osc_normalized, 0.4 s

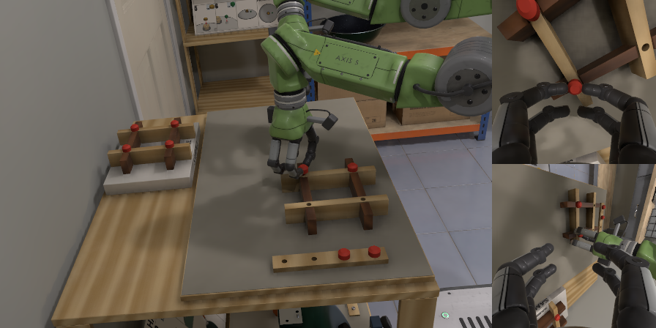R 501 -200 183, 0 71 -71, 0 71 71, 57, tips 18 -37 146, 18 37 146, -18 37 147, -18 -37 147. L 529 -58 56, 0 0 -100, 51 86 0, 16, tips 18 17 131, 18 -16 131, -18 -13 130, -18 13 130. Base. Camera 575 781 606, 5 -85 -53, -99 1 -11

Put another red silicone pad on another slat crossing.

[0.000, 0.000, 0.000, 0.000, 0.000, 0.000, 0.08, 0.000, 0.000, 0.000, 0.000, 0.000, 0.000, 0.000, 0.000, 0.000, 0.000, 0.000, 0.000, 0.001, 0.001, -0.013, 0.000, 0.000, 0.000, 0.80, 0.000, 0.000, 0.000, 0.000, 0.000, 0.000, 0.000, 0.000, 0.000, 0.000, 0.006, 0.000, 0.000, 0.000, 0.000]
